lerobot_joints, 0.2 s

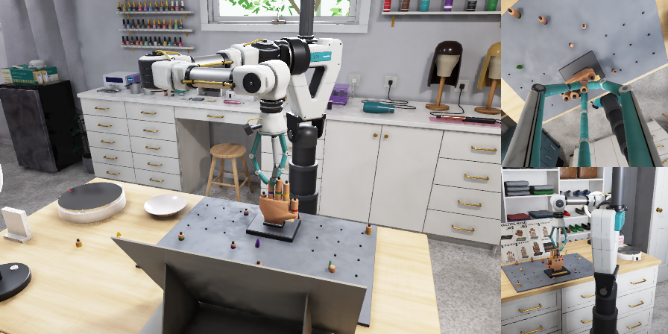R joints 81 84 -79 119 -91 91 49, 369 -356 165, 1 1 -100, -97 25 -1, 12, tips 0 -13 198, 10 5 199, -10 5 199. Torso joints 444. Base. Camera 1187 -799 611, -83 39 -40, 42 91 -1
{"j1.pos": 80.6, "j2.pos": 84.5, "j3.pos": -78.9, "j4.pos": 119.1, "j5.pos": -90.5, "j6.pos": 90.9, "j7.pos": 49.1, "grip.pos": 7, "thumb_x.pos": 0.0, "thumb_y.pos": -13.0, "thumb_z.pos": 198.0, "index_x.pos": 10.4, "index_y.pos": 5.4, "index_z.pos": 198.5, "middle_x.pos": -10.5, "middle_y.pos": 5.4, "middle_z.pos": 199.0, "t1.pos": 443.9, "forward.pos": 0.0, "left.pos": 0.0, "turn_left.pos": 0.0}

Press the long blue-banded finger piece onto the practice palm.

{"j1.pos": 80.6, "j2.pos": 84.5, "j3.pos": -78.9, "j4.pos": 119.2, "j5.pos": -90.5, "j6.pos": 90.9, "j7.pos": 49.1, "grip.pos": 8, "thumb_x.pos": 0.0, "thumb_y.pos": -14.3, "thumb_z.pos": 198.1, "index_x.pos": 11.0, "index_y.pos": 6.4, "index_z.pos": 198.3, "middle_x.pos": -11.9, "middle_y.pos": 6.7, "middle_z.pos": 199.2, "t1.pos": 443.8, "forward.pos": 0.0, "left.pos": 0.1, "turn_left.pos": 0.0}
